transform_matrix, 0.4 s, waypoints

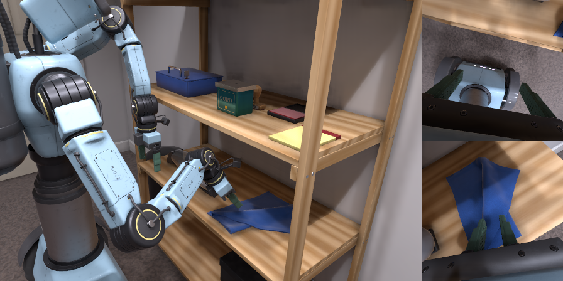R 459 -322 561, 54 -19 -82, -34 -94 0, 26. L 287 -46 647, -1 1 -100, -1 -100 -1, 110. Camera -114 -951 1132, 55 74 -38, 80 -60 0
right matrix: 0.768 -0.338 0.544 0.459 -0.276 -0.941 -0.195 -0.322 0.577 0.000 -0.816 0.561; gripper: 0.026
left matrix: 1.000 -0.009 -0.005 0.287 -0.009 -1.000 0.005 -0.046 -0.005 -0.005 -1.000 0.647; gripper: 0.110

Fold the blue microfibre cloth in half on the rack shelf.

right matrix: 0.627 -0.638 0.447 0.543 -0.522 -0.770 -0.366 -0.409 0.578 -0.004 -0.816 0.563
